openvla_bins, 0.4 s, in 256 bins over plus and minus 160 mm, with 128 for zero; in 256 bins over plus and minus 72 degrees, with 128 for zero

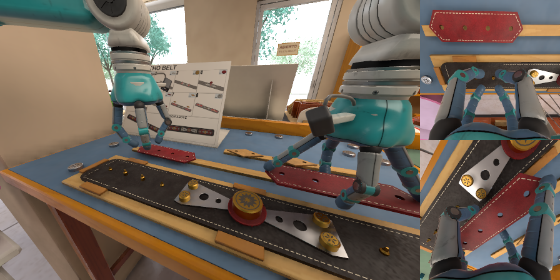R 187 66 211, 0 92 39, 36 -36 86, 53, tips 0 -33 123, 93 0 111, 0 33 123, -91 0 113. L -133 0 294, 0 92 38, 92 -15 37, 30, tips 0 22 123, 22 0 123, 0 -22 123, -22 0 124. Base. Camera 1060, 0 -92 -38

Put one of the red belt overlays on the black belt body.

178 148 78 128 128 128 77 128 128 128 128 128 128 128 128 128 128 128 128 128 128 128 128 128 128 61 128 128 128 128 128 128 128 128 128 128 128 128 128 128 128
